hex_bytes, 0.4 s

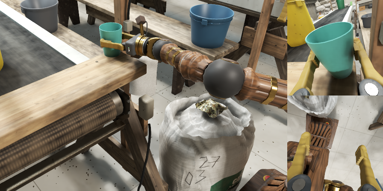R 555 386 1061, 0 100 0, 74 0 68, 100. L -108 436 943, -84 7 54, 54 0 84, 71. Camera 1344, 1 59 81, 100 -1 0

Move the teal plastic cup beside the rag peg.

80080080080080080000081780C692800800800009
